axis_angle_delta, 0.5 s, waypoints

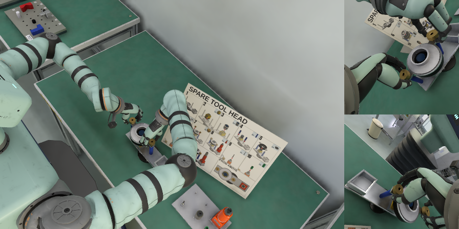R 423 -61 132, 0 1 -100, -99 11 0, 29, tips 12 18 104, 20 60 105, 5 60 105. L 422 62 132, 0 0 -100, -97 23 0, 30, tips 13 -18 105, 20 -61 106, 6 -61 105. Base. Camera 88 -429 1080, 42 36 -83, 75 -65 10

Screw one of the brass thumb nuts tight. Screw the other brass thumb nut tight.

right position: 0.0 0.0 0.0; rotation: -0.91 -0.16 -0.38 0.2; gripper: 2.0; thumb: 0.0 0.5 0.0; index: 0.0 -0.5 0.0; middle: 0.1 -0.4 0.0
left position: 0.0 0.0 0.0; rotation: 0.85 -0.41 -0.33 0.3; gripper: 0.7; thumb: 0.0 -0.7 0.0; index: -0.1 0.6 0.0; middle: 0.0 0.7 0.0
base: 0.0 0.0 0.0
